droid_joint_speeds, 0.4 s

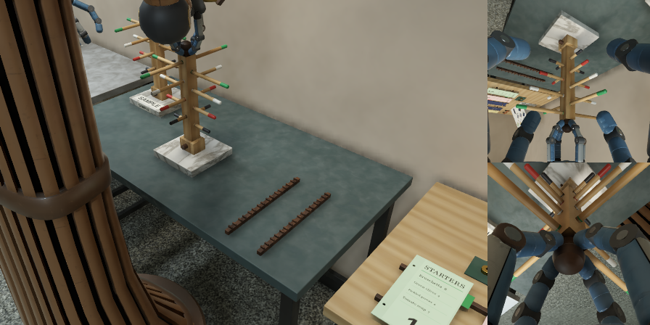R joints -3 3 -31 103 2 -105 -136, 478 16 1159, 0 0 -100, -99 16 0, 25, tips 0 -22 178, 22 -1 177, 1 22 178, -22 0 178. L joints -49 -55 42 120 64 -58 -109, 333 324 1166, 24 -49 -84, 37 84 -39, 120, tips 0 70 179, 70 0 179, 0 -70 179, -69 0 179. Torso joints 842. Camera -573 -857 1657, 70 44 -56, 53 -84 1

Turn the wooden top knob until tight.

[-0.07, -0.01, 0.08, -0.01, -0.01, 0.01, 1.77, 0.95, 0.000, 0.010, -0.005, -0.013, 0.003, -0.007, -0.003, -0.013, -0.007, 0.009, -0.001, -0.005, 0.00, 0.00, 0.00, 0.00, 0.00, 0.00, 0.00, 0.39, 0.000, 0.000, 0.000, 0.000, 0.000, 0.000, 0.000, 0.000, 0.000, 0.000, 0.000, 0.000, 0.000]
